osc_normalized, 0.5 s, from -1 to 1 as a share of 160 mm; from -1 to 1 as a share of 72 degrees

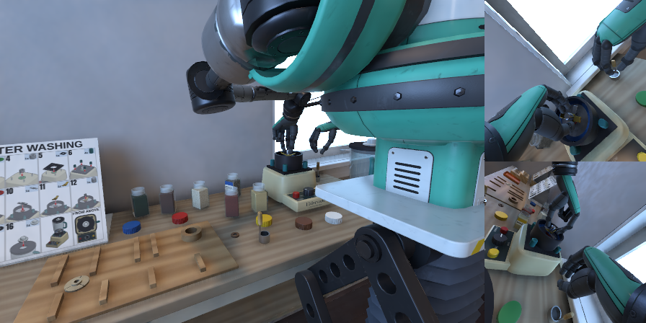R 540 -271 150, 12 24 -96, 42 87 26, 10, tips 15 35 124, 21 59 125, 4 60 125, -12 60 122, -27 62 109. L 523 -114 172, 0 0 -100, -98 18 0, 24, tips 15 -27 124, 24 -66 126, 7 -67 126, -10 -40 66, -21 -39 59. Base. Camera -214 372 343, 90 -36 -24, -38 -92 -3

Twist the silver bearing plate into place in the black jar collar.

[0.000, 0.000, 0.000, 0.000, 0.000, 0.000, 0.80, 0.000, 0.000, 0.000, 0.000, 0.000, 0.000, 0.000, 0.000, 0.000, 0.000, 0.000, 0.000, 0.000, 0.000, 0.000, 0.001, -0.002, -0.004, 0.002, 0.002, -0.104, 0.50, 0.000, 0.000, 0.000, 0.000, 0.000, 0.000, 0.000, 0.000, 0.000, 0.000, 0.000, 0.000, 0.000, 0.000, 0.000, 0.000, 0.000, 0.000]
